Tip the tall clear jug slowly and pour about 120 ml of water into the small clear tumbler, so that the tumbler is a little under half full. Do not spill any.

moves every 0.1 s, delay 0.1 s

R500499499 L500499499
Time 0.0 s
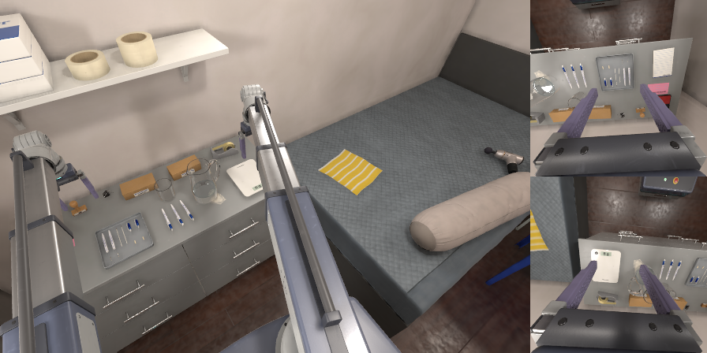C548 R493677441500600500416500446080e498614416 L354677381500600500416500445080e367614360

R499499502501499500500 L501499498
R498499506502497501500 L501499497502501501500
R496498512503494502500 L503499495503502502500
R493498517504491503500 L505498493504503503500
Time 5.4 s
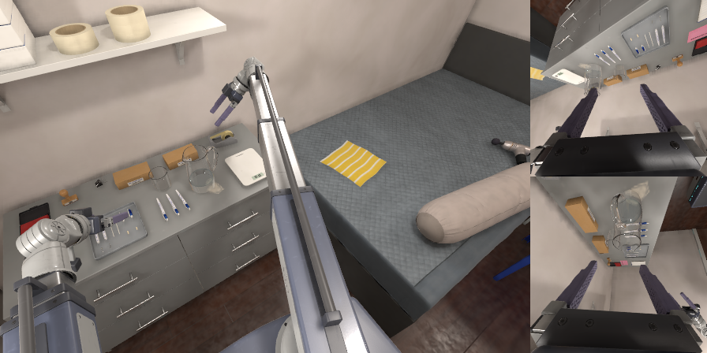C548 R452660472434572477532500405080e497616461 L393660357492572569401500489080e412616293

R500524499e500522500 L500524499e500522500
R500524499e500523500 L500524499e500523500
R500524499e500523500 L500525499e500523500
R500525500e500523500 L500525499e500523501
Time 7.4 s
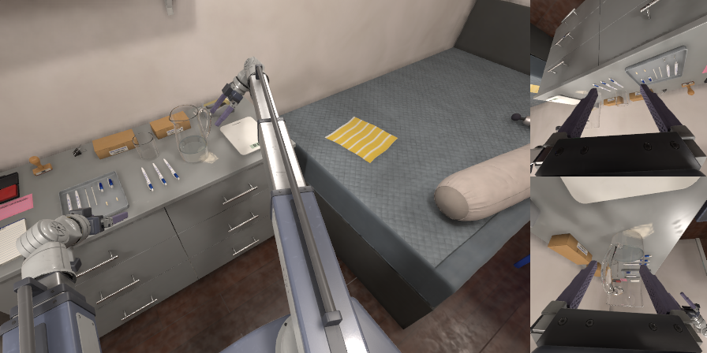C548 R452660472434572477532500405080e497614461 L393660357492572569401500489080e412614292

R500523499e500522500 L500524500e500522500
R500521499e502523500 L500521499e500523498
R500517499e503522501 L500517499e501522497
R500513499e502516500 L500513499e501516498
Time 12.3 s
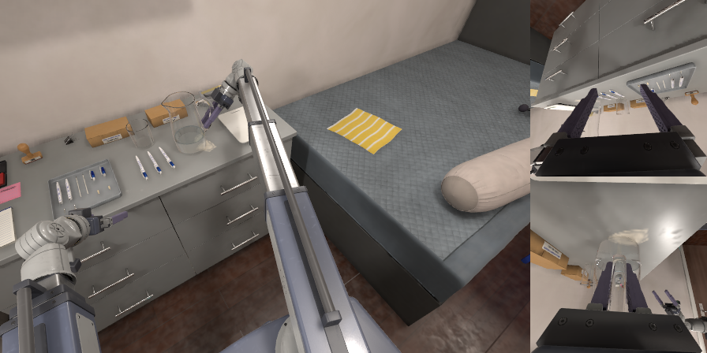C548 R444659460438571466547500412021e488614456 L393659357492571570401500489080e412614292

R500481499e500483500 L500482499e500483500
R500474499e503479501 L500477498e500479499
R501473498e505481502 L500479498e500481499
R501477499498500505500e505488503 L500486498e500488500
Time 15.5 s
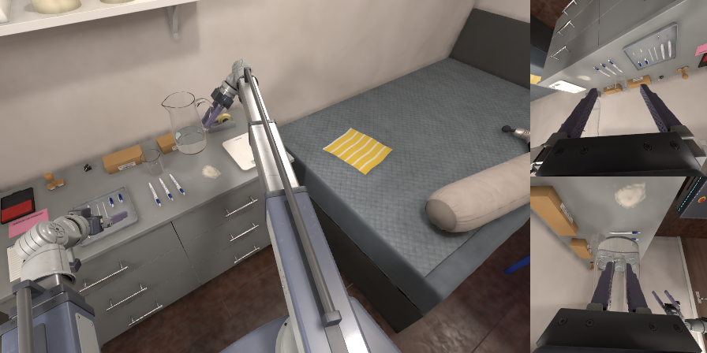C548 R444659460438571466547500412021e488614456 L393659357492571570401500489080e412614291

R499496498499501501500
R499498499500502501500
R500500499501503500500
R500502499501503498500
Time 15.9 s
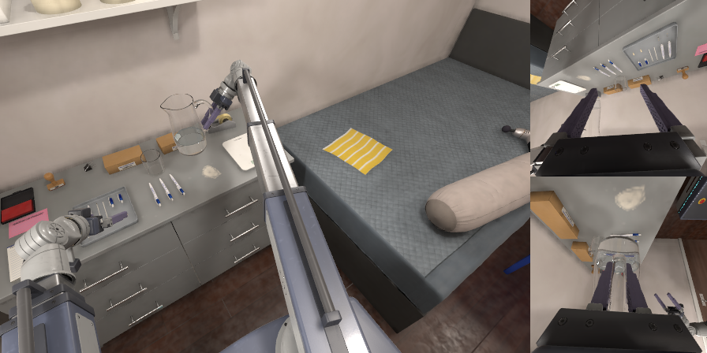C548 R444661460440574470544500410021e487614454 L393659357492571570401500489080e412614291

R499504499502504497500
R498506499503505495500
R497507498503505494500
R497507498503505493500
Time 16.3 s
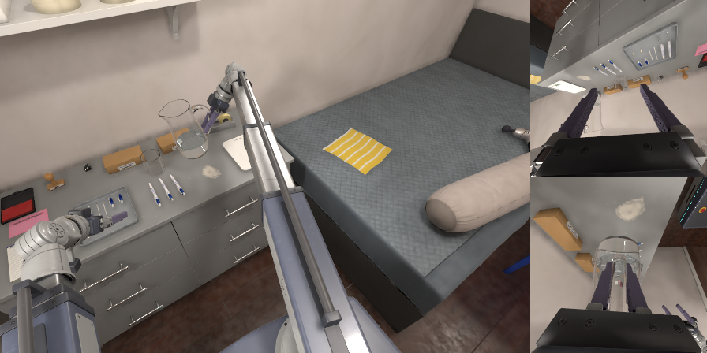C548 R443666460448582478538500408021e482614449 L393659357492571570401500489080e412614291

R498508498504506492500
R497507498505506491500
R496506497505505491500
R496505498504505491500
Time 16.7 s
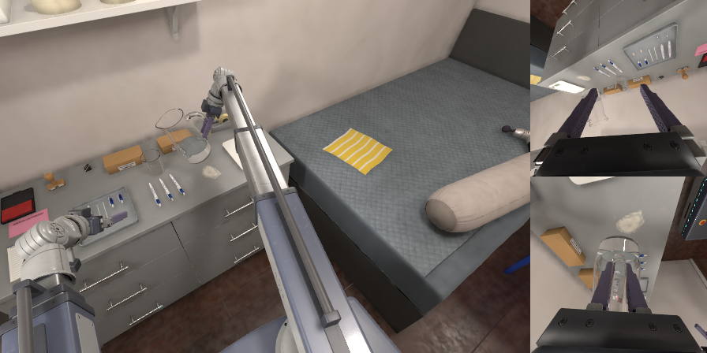C548 R442672460460591488531502405021e476614444 L393659357492571570401500489080e412614291

R496505497505506491500
R495503498505506491500
R494502496505505490500
R494500497505505490500
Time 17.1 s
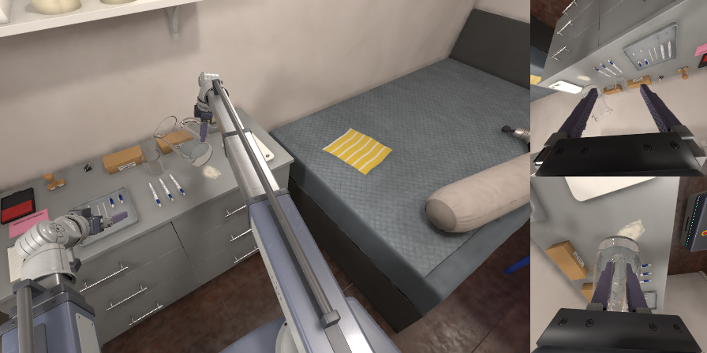C548 R439676460478598500522505403021e462614436 L393659357492571570401500489080e412614291

R494499497505505490500
R493497497505505490500
R493495497504505490500
R492494496504505490500
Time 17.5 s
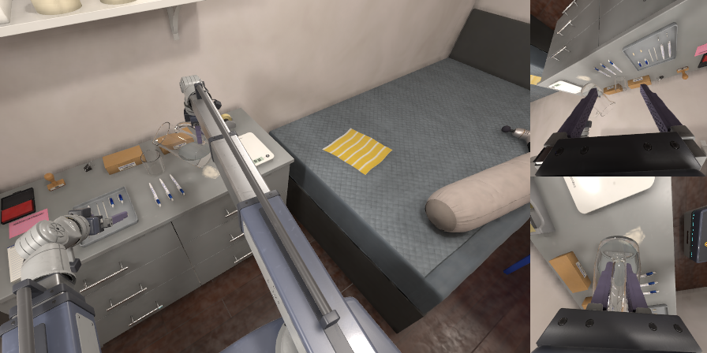C548 R437677459497600509516509402021e450614431 L393659357492571570401500489080e412614291

R492492497505505490500
R492491496504504491500
R493490496503504492500
R494490497503503494500
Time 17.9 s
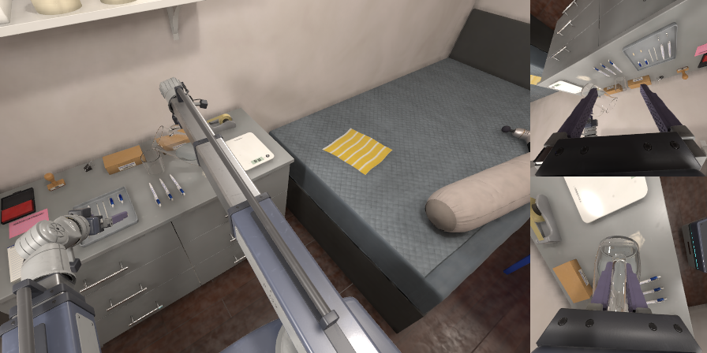C548 R434676459513598514512513402021e440614428 L393659357492571570401500489080e412614291

R494490497503502496500
R496491497502502497500
R497491497501502498500
R498492498501501498500
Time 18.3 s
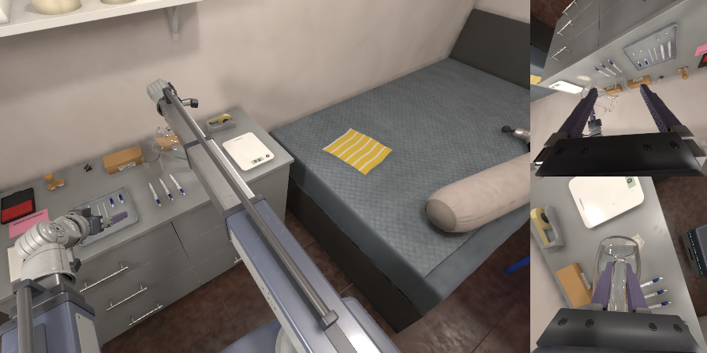C548 R432675458523596518509516402021e431614425 L393659357492571570401500489080e412614291

R498493498501501499500
R498494498501500500500
hold
hold
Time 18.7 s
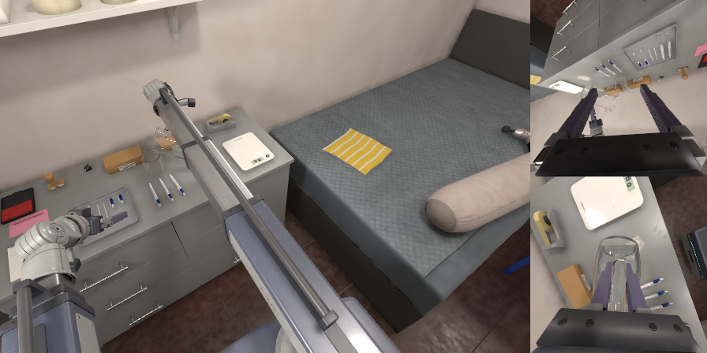C548 R431674458526595518509517402021e429614425 L393659357492571570401500489080e412614291

R499494498
hold
R499494498501500500500
hold
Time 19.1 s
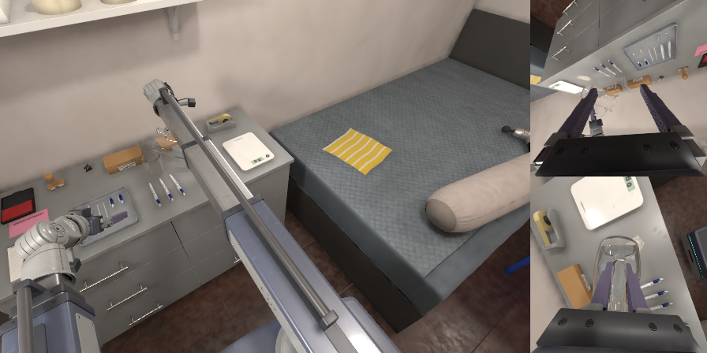C548 R431674458526595519509517402021e429614425 L393659357492571570401500489080e412614291

hold
R500495499501500501500
R499494500501500499500
R497492500501500497500
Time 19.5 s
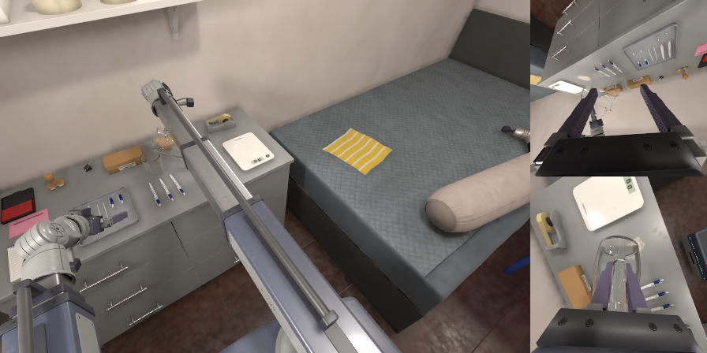C548 R431674458529594520510518402021e427614424 L393659357492571570401500489080e412614291

R496492499501500496500
R497491499502500496500
R497491498502500496500
R497491497501500496500
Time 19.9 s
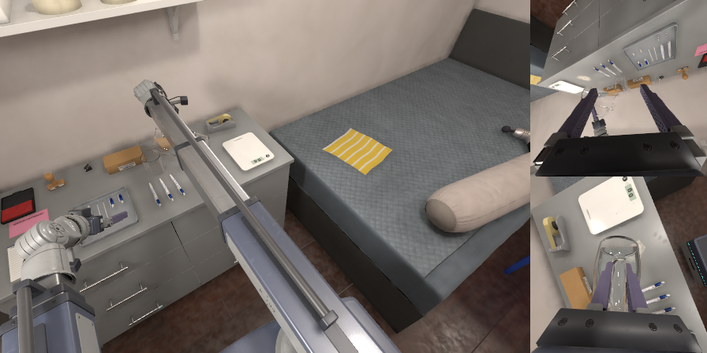C548 R430672459537590522511519402021e421614424 L393659357492571570401500489080e412614291

R496491497501500497500
R497492498501500497500
R498492498501500497500
R498492498501500498500
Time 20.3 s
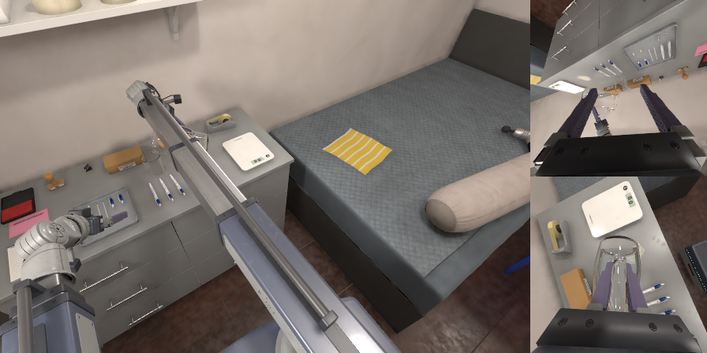C548 R429670458543587523513519403021e417614424 L393659357492571570401500489080e412614291

R497493498501500498500
R497492498501500498500
R496492498501500498500
R498493498501500499500
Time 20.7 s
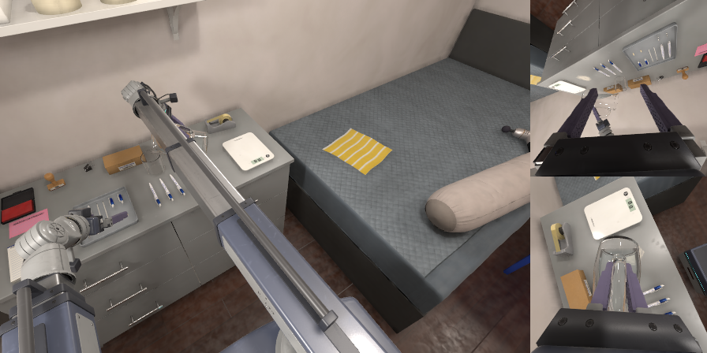C548 R428669458546586523513519403021e414614423 L393659357492571570401500489080e412614291

R498494498501500499500
R500495498
hold
hold
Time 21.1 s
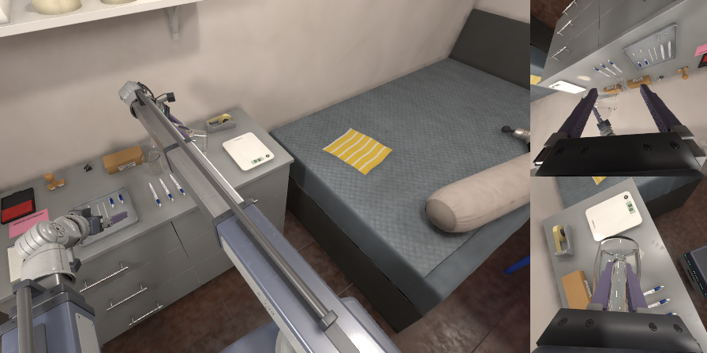C548 R427668458548585524514519403021e412614423 L393659357492571570401500489080e412614291

R500495498501500500500
R499494498
R498494498501500499500
hold
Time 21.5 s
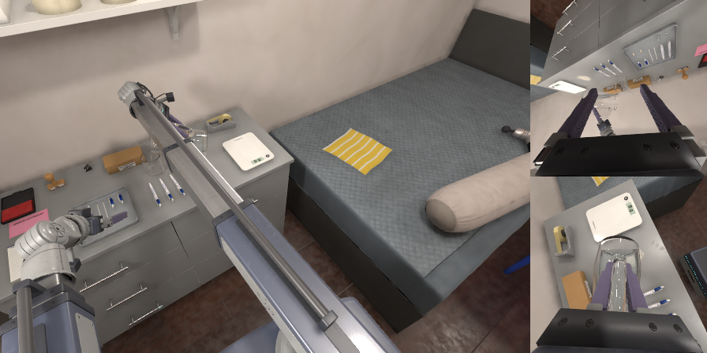C548 R427667458549584524514520403021e412614423 L393659357492571570401500489080e412614291

R498495498
R500495498501500500500
hold
R499495497500500500500
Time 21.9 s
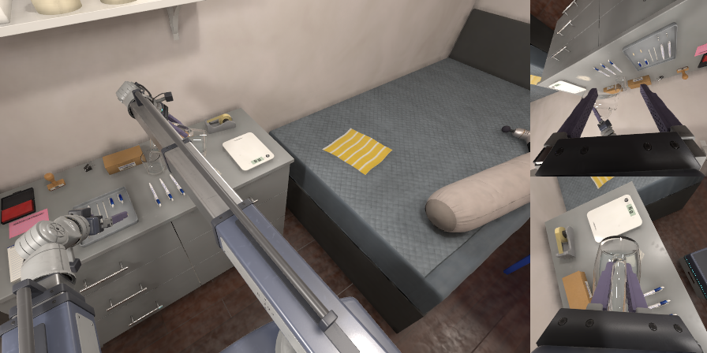C548 R427667458550583525514520403021e411614422 L393659357492571570401500489080e412614291

hold
hold
hold
hold
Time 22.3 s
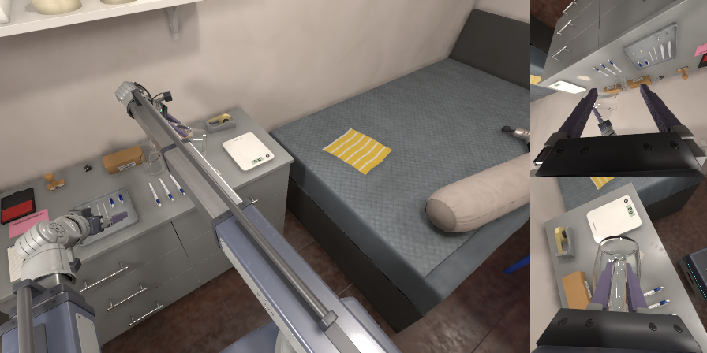C548 R426667458551583524514520403021e410614423 L393659357492571570401500489080e412614291

hold
hold
hold
hold
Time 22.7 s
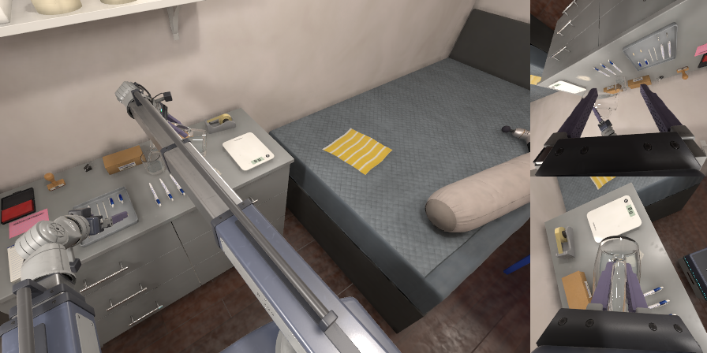C548 R426667458551583524514520403021e410614423 L393659357492571570401500489080e412614291

hold
hold
hold
hold
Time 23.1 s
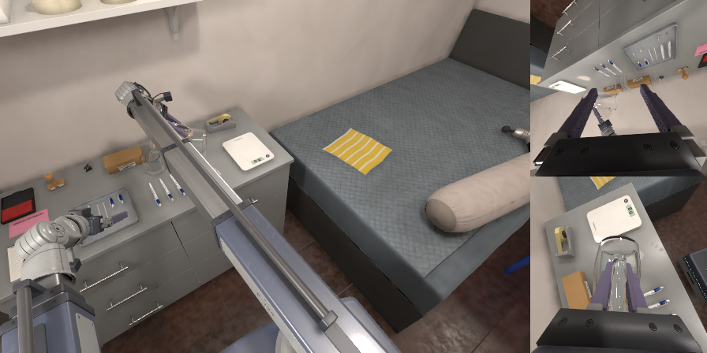C548 R426667458551583524514520403021e410614423 L393659357492571570401500489080e412614291

hold
hold
hold
hold
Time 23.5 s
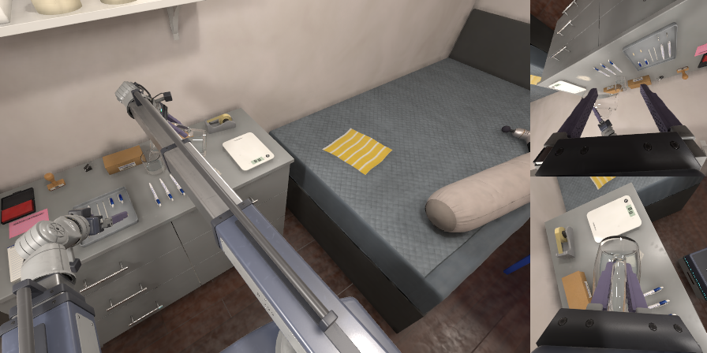C548 R426667458551583524514520403021e410614423 L393659357492571570401500489080e412614291

hold
hold
hold
hold
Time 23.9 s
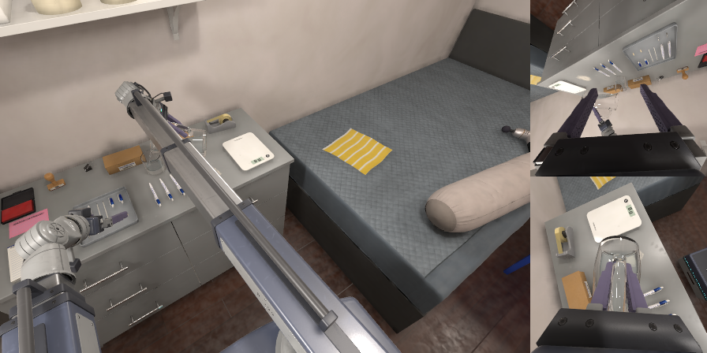C548 R426667458551583524514520403021e410614423 L393659357492571570401500489080e412614291

hold
hold
hold
hold
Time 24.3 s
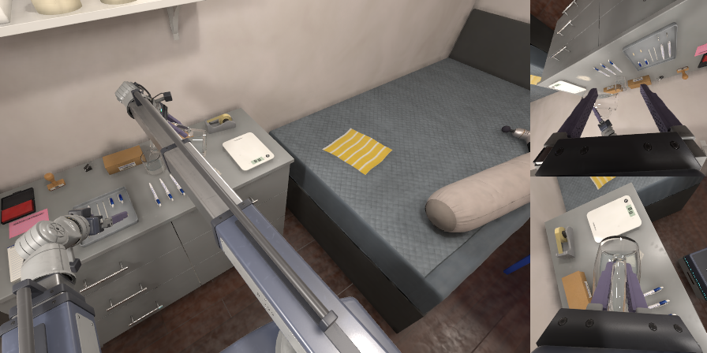C548 R426667458551583524514520403021e410614423 L393659357492571570401500489080e412614291

R499496498501500500500
hold
R500496498
hold
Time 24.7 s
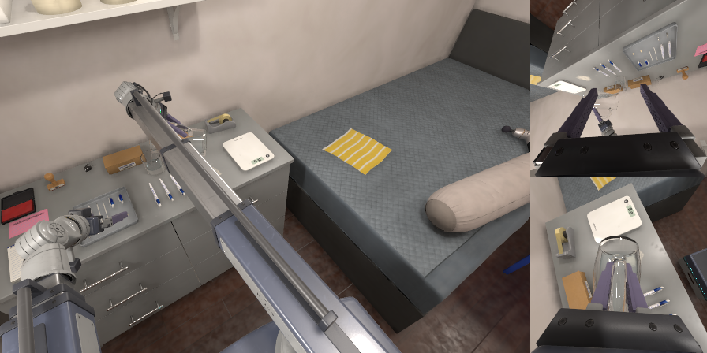C548 R426666458551582525514520403021e410614422 L393659357492571570401500489080e412614291

hold
hold
hold
hold
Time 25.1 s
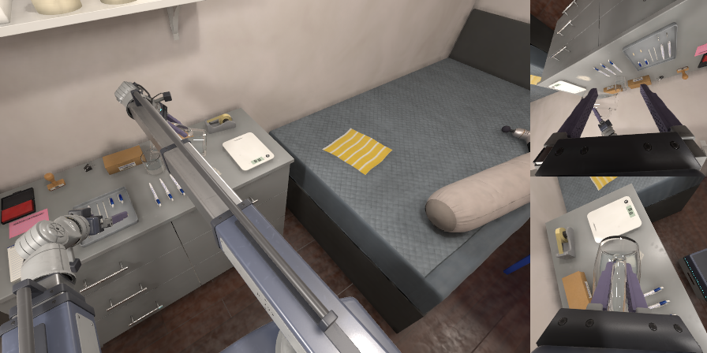C548 R426666458551582525514520403021e410614422 L393659357492571570401500489080e412614291

hold
hold
hold
hold
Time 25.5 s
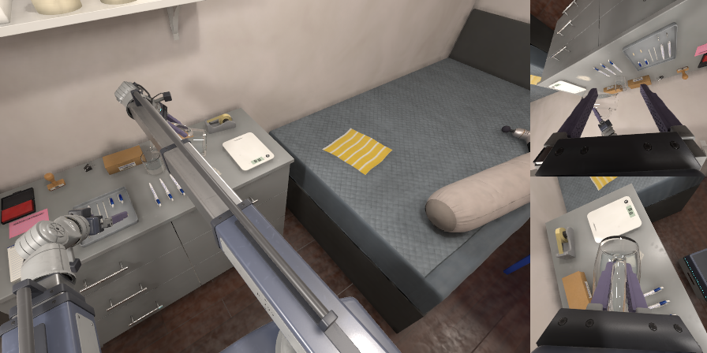C548 R426666458551582525514520403021e410614422 L393659357492571570401500489080e412614291

hold
hold
hold
hold
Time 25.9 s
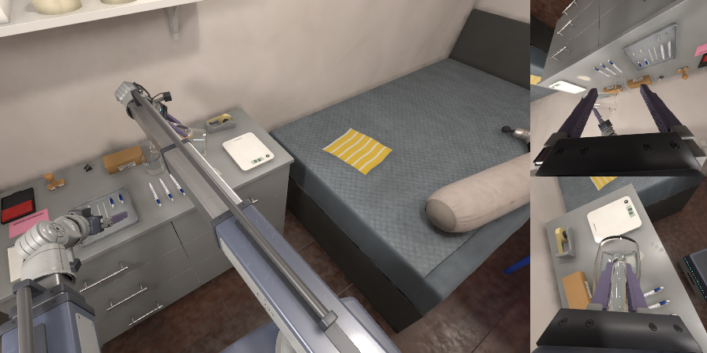C548 R426666458551582525514520403021e410614422 L393659357492571570401500489080e412614291

R500497499500500501500
R501498499500500502500
R502500499500500504500
R504502499500500506500
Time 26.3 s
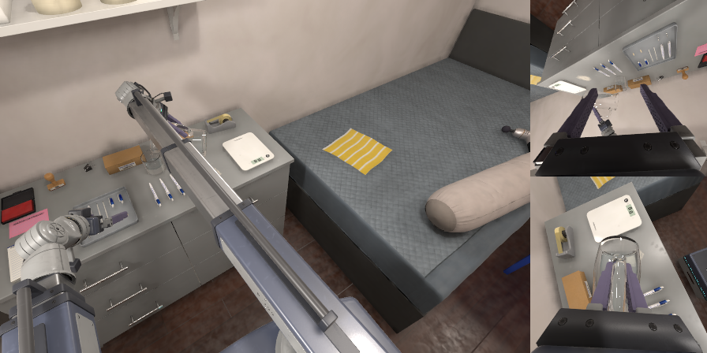C548 R427667458550583524514520403021e410614423 L393659357492571570401500489080e412614291

R505503499499500507500
R506503500499500507500
R505504500499500508500
R505503499499500508500
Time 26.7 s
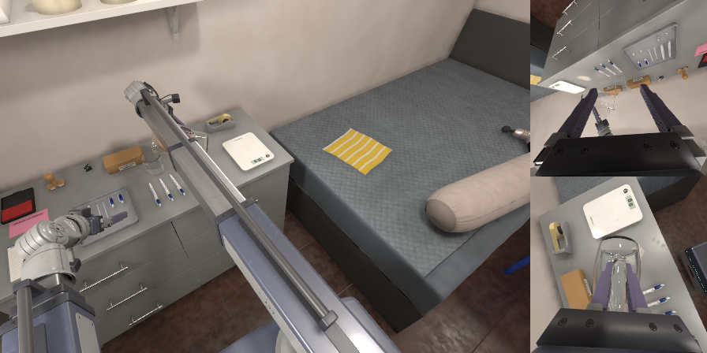C548 R429670459542588523512519403021e416614423 L393659357492571570401500489080e412614291

R504502499499500506500
R502499499500500504500
hold
hold
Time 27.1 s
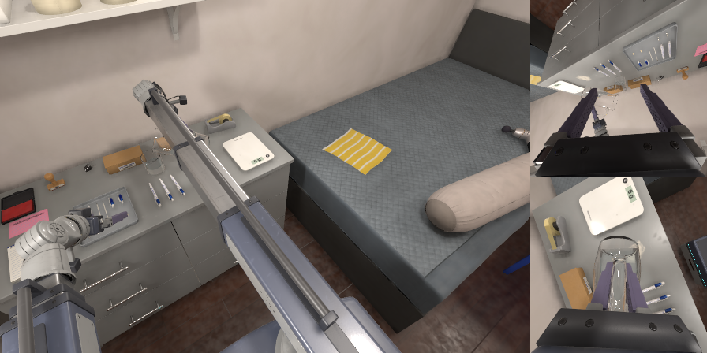C548 R430672459536591522511519402021e422614424 L393659357492571570401500489080e412614291

hold
hold
hold
hold
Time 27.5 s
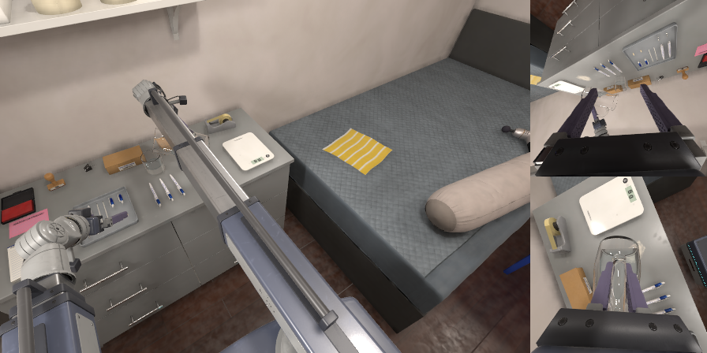C548 R430672459536591522511519402021e422614424 L393659357492571570401500489080e412614291

hold
R502499498500500505500
R503501499499500508500
R507503500497499510500
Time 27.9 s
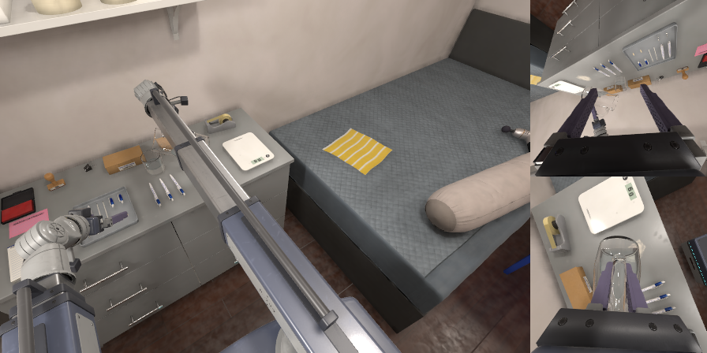C548 R430673459533592521511519402021e423614424 L393659357492571570401500489080e412614291

R508504500497498512500
R509503499497498512500
R508501499497497511500
R508500500496496512500
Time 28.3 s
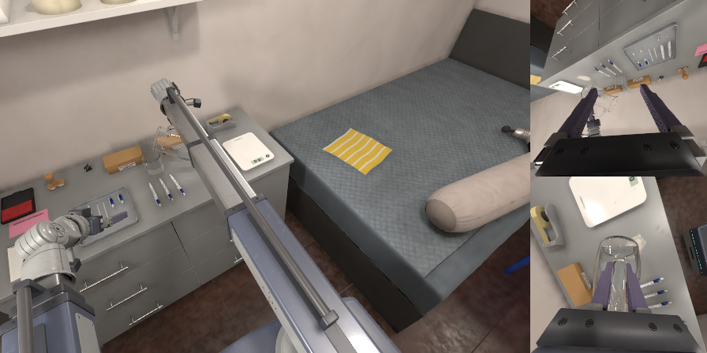C548 R433676459518597517511516402021e434614426 L393659357492571570401500489080e412614291

R508500500495495514500
R509498500494495515500
R510496501495494515500
R510494500495494515500
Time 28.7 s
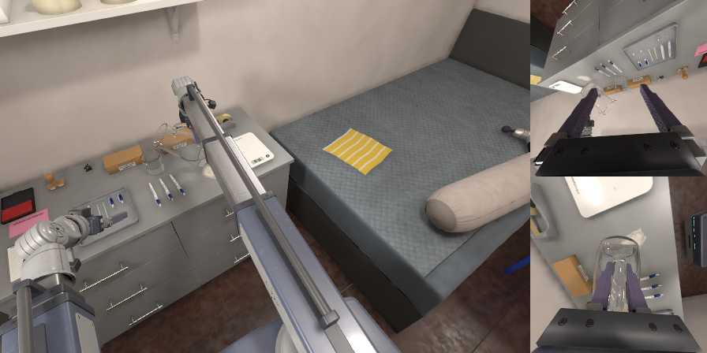C548 R437677460497599510516510402021e448614430 L393659357492571570401500489080e412614291

R509492500494494515500
R508490500493494515500
R507488500493494515500
R506486500494493515500
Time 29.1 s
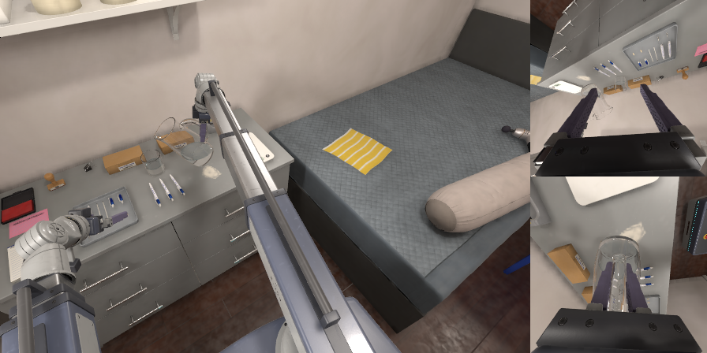C548 R440675461473596498524505403021e466614438 L393659357492571570401500489080e412614291

R506484499494493515500
R506482499494494515500
R505481498493494515500
R505479498493493515500
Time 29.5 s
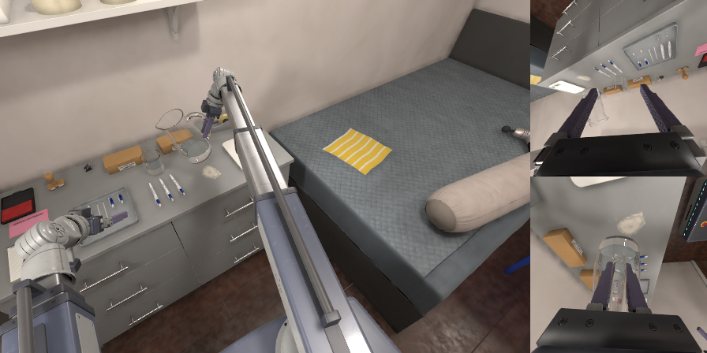C548 R443670461454588485533502406021e478614445 L393659357492571570401500489080e412614291

R504478498493493514500
R503478498494494513500
R502479498495495512500
R502480498495496510500
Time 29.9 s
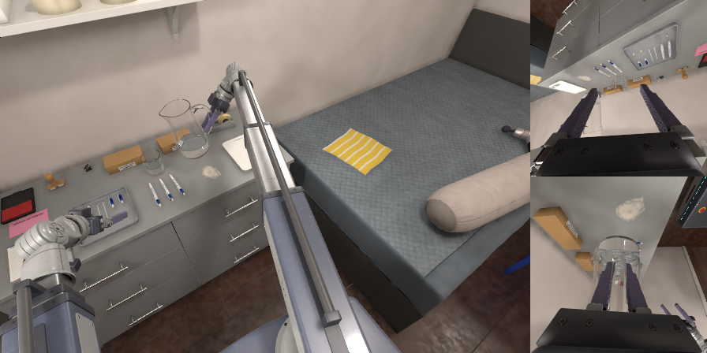C548 R444663460442577474542500409021e486614452 L393659357492571570401500489080e412614291

R502482498495496509500
R502485498496497508500
R502488498497498506500
R501491498498499505500
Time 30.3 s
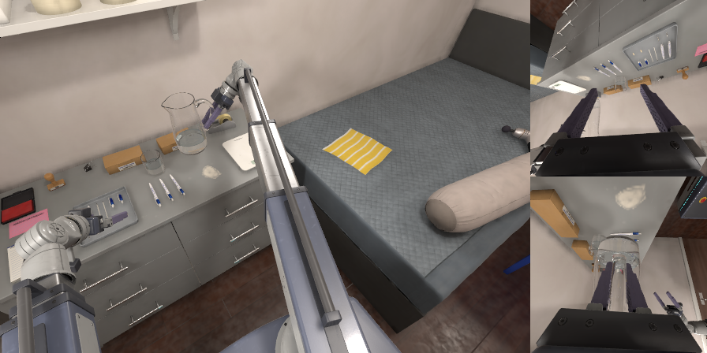C548 R444660460438571468546500411021e488614455 L393659357492571570401500489080e412614291

R500492498498500504500
hold
R501494498498500503500
hold
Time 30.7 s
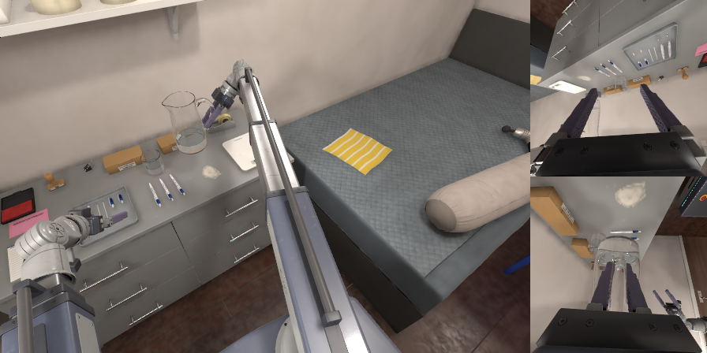C548 R445659460437570467546500411021e489614456 L393659357492571570401500489080e412614291

hold
hold
R500495498 L500500499
R500500498e503507502 L500505499e500507500
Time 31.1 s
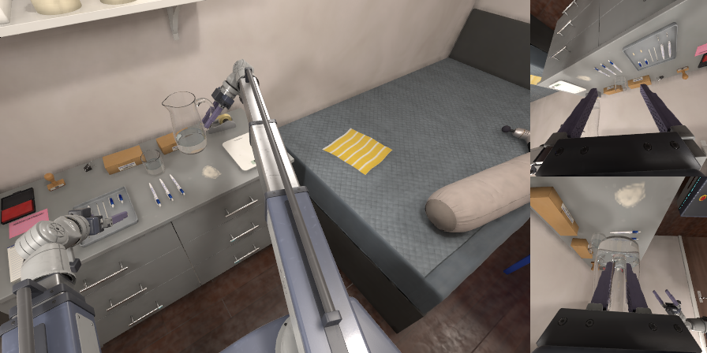C548 R445659460437570467546499411021e489614456 L393659357492571570401500489080e412614291

R501506499e502513502 L501511498e501513500
R501513499e502518502 L501517498e501518500
R501518499e501522501 L500522498e500522501
R500523498e500524500 L500527499e499524503
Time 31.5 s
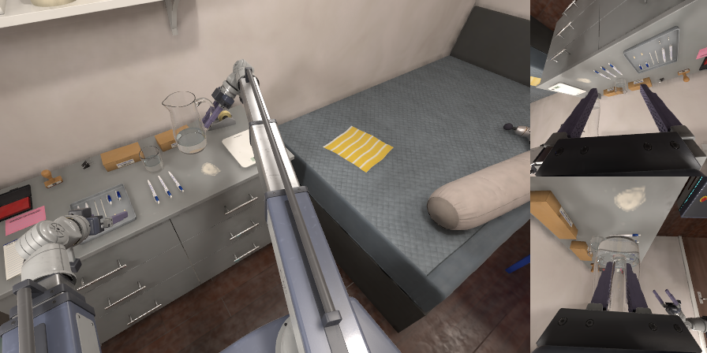C548 R445659460437570467546499411021e489614456 L393659357492571570401500489080e412614291

R500523498498500504500e499523500 L500528499e499523504
R500520498e501522501 L500525498e500522502
R501519499e502523502 L500525498e500523500
R501519499e503523502 L500524498e500523500
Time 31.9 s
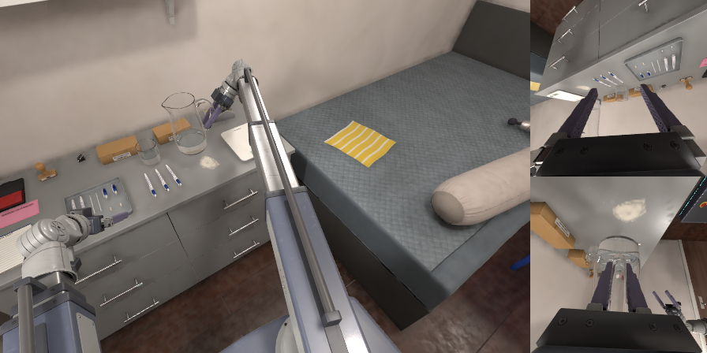C548 R445660460438571467546499411021e488614456 L393660357492572569401500489080e412614292

R501520499e502522501 L500524499e500522500
R500520498e501522501 L500524498e500522500
R500520498e501522501 L501524498e500522500
R500519499e502522502 L501523498e501522500
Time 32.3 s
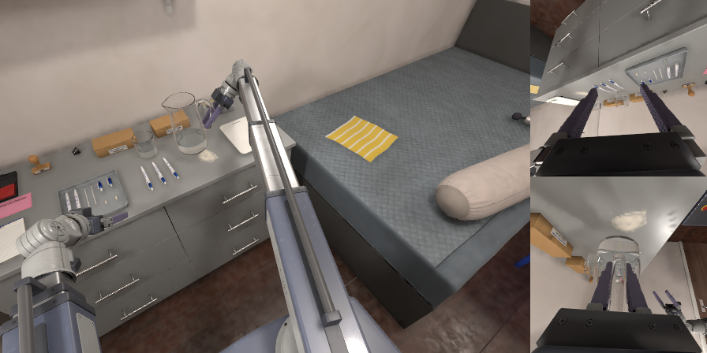C548 R445660460438571467546499411021e488614456 L393660357492572569401500489080e412614292

R501519499e502523502 L500524499e500523500
R501519499e503523502 L500524499e500523500
R501517498e503523502 L500521498e500523499
R501511499e505520503 L500515498e501520497
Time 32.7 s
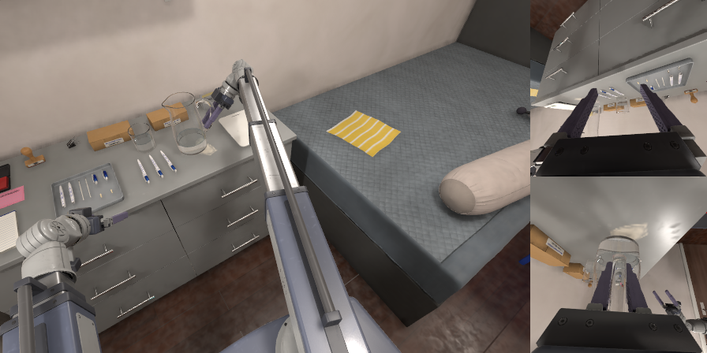C548 R445659460438571467546499411021e489613456 L393660357492572569401500489080e412613292

R501503499e502511502 L500508498e501511498
hold
hold
L500498500
